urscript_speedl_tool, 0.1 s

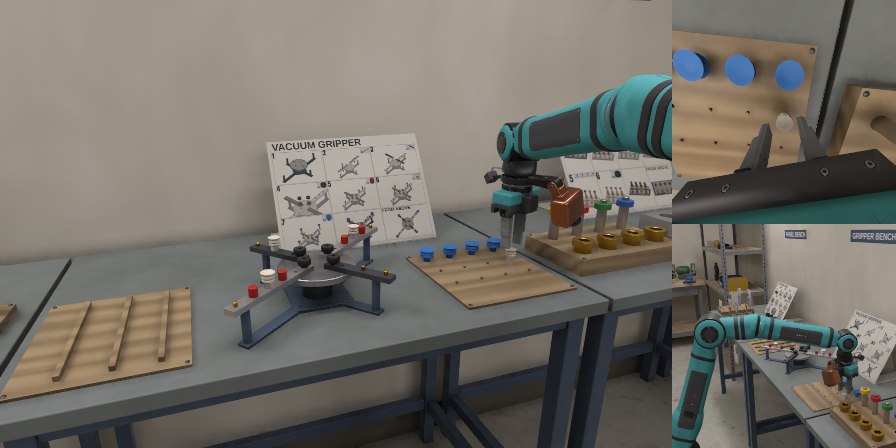R 393 363 982, 0 100 0, 81 0 59, 36. Camera 412, -1 30 95, 100 2 0

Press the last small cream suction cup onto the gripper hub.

speedl(in_tool([0.000, 0.000, 0.000, 0.00, 0.00, 0.00]), a=5)
rq_move(172)
